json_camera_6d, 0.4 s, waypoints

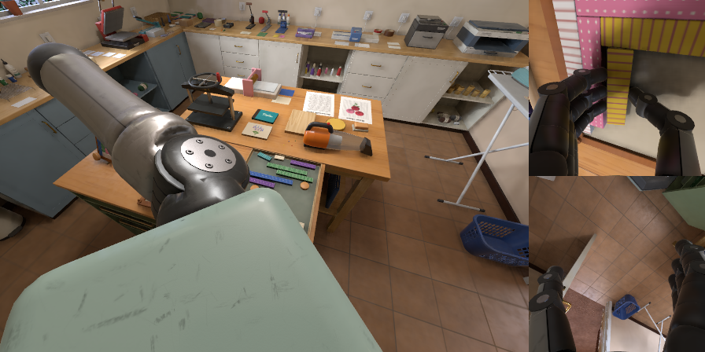R 462 370 72, 0 62 79, -44 -71 55, 126, tips 0 -75 145, 23 74 147, 0 74 147, -23 74 147. L -322 35 856, 30 64 70, -91 -2 41, 23, tips 0 22 144, 23 -19 147, 0 -19 147, -23 -18 147. Base. Head 64 52. Camera 727, 0 -62 -79
{"right": {"position": [0.462, 0.370, 0.072], "rotation": [-0.897, 0.347, -0.274, -0.442, -0.707, 0.553], "gripper": 0.126, "thumb": [0.000, -0.075, 0.145], "index": [0.023, 0.074, 0.147], "middle": [0.000, 0.074, 0.147], "ring": [-0.023, 0.074, 0.147]}, "left": {"position": [-0.322, 0.035, 0.856], "rotation": [-0.275, 0.766, -0.581, -0.913, -0.019, 0.407], "gripper": 0.023, "thumb": [0.000, 0.022, 0.144], "index": [0.023, -0.019, 0.147], "middle": [0.000, -0.019, 0.147], "ring": [-0.023, -0.018, 0.147]}, "base": [0.000, 0.000, 0.000], "head": [1.113, 0.906]}

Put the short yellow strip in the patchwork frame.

{"right": {"position": [0.462, 0.370, 0.072], "rotation": [-0.897, 0.347, -0.273, -0.442, -0.707, 0.553], "gripper": 0.126, "thumb": [0.000, -0.075, 0.145], "index": [0.023, 0.074, 0.147], "middle": [0.000, 0.074, 0.147], "ring": [-0.023, 0.074, 0.147]}, "left": {"position": [-0.321, 0.034, 0.852], "rotation": [-0.257, 0.763, -0.593, -0.918, -0.001, 0.397], "gripper": 0.032, "thumb": [0.000, 0.028, 0.144], "index": [0.023, -0.024, 0.147], "middle": [0.000, -0.023, 0.147], "ring": [-0.023, -0.023, 0.147]}, "base": [0.000, 0.000, 0.000], "head": [1.112, 0.906]}
